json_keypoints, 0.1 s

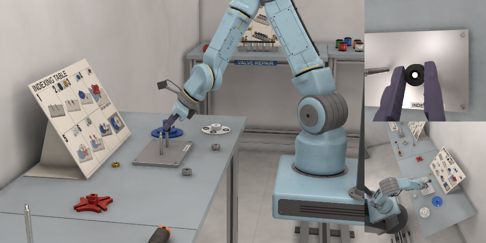R 529 2 885, 63 11 -77, 18 -98 0, 23. Base. Camera 82 1655 1387, 23 -93 -28, -97 -23 -2
{"arm": {"points": [453.1, -10.9, 977.1, 525.1, 23.1, 884.8, 532.6, -18.8, 885.0]}, "base": [0.0, 0.0, 0.000]}

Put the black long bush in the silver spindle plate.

{"arm": {"points": [453.8, -10.1, 952.4, 526.3, 19.9, 859.9, 532.3, -13.8, 860.0]}, "base": [0.0, 0.1, 0.000]}
